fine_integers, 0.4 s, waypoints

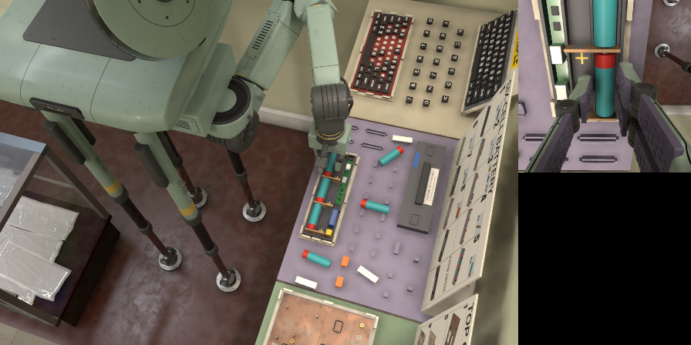R 477 -9 857, 0 0 -100, -100 0 0, 22. Camera 655 -615 1991, -26 41 -87, 94 32 -12
47704,-853,85703,22251,-22177,12,2246

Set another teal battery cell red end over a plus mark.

49086,-1580,87619,22155,-22266,16,6256
